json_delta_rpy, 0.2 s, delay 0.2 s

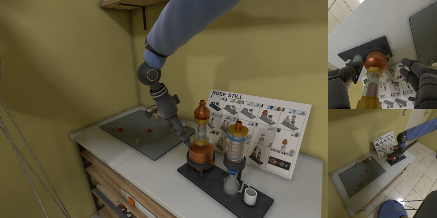R 571 -406 188, 32 -23 -92, 57 82 -1, 99, tips 0 -62 177, 15 60 178, -15 60 178. Base. Camera 102 -747 535, 68 62 -38, 65 -75 -5

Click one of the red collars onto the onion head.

{"arm": {"position": {"x": 8.5, "y": 26.5, "z": -3.7}, "rotation": {"roll": 2.5, "pitch": 4.1, "yaw": 3.1}, "grip": 0.54, "thumb": {"thumb_x": 0.0, "thumb_y": 5.6, "thumb_z": 0.0}, "index": {"index_x": 0.0, "index_y": -2.8, "index_z": 0.0}, "middle": {"middle_x": 0.0, "middle_y": -2.5, "middle_z": 0.0}}}
